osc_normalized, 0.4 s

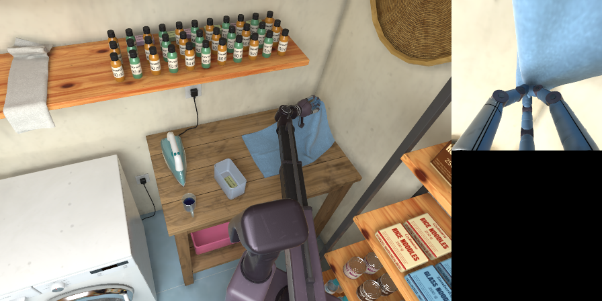R 1000 215 219, 85 -49 -17, 51 86 8, 0, tips 0 -3 147, 2 6 147, -12 8 148. Camera -288 156 1250, 59 25 -77, 44 -90 4

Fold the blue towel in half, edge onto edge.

[-0.150, 0.261, 0.199, -0.096, -0.170, -0.001, 0.24, 0.000, 0.000, 0.000, 0.000, 0.000, 0.000, 0.000, 0.000, 0.000]
